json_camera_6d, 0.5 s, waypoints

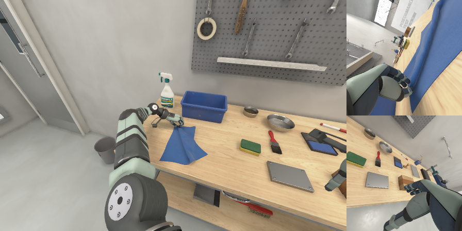R 407 152 324, 0 80 60, 90 -26 35, 81, tips 13 -10 103, 18 89 104, 3 90 105, -11 90 102. L 37 68 843, 38 63 68, -91 14 38, 10, tips 13 -28 104, 17 -51 106, 4 -51 105, -10 -51 102. Camera 583, 0 -80 -60
{"right": {"position": [0.407, 0.152, 0.324], "rotation": [-0.434, -0.541, 0.720, 0.901, -0.260, 0.348], "gripper": 0.081, "thumb": [0.013, -0.010, 0.103], "index": [0.018, 0.089, 0.104], "middle": [0.003, 0.090, 0.105], "ring": [-0.011, 0.090, 0.102]}, "left": {"position": [0.037, 0.068, 0.843], "rotation": [-0.140, 0.765, -0.628, -0.914, 0.145, 0.380], "gripper": 0.010, "thumb": [0.013, -0.028, 0.104], "index": [0.017, -0.051, 0.106], "middle": [0.004, -0.051, 0.105], "ring": [-0.010, -0.051, 0.102]}}

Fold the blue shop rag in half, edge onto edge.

{"right": {"position": [0.405, 0.151, 0.324], "rotation": [-0.435, -0.540, 0.721, 0.901, -0.261, 0.348], "gripper": 0.081, "thumb": [0.013, -0.010, 0.103], "index": [0.018, 0.089, 0.104], "middle": [0.003, 0.090, 0.105], "ring": [-0.011, 0.090, 0.102]}, "left": {"position": [0.036, 0.057, 0.833], "rotation": [-0.150, 0.769, -0.622, -0.930, 0.103, 0.352], "gripper": 0.022, "thumb": [0.013, -0.020, 0.104], "index": [0.017, -0.059, 0.105], "middle": [0.004, -0.059, 0.105], "ring": [-0.010, -0.059, 0.102]}}
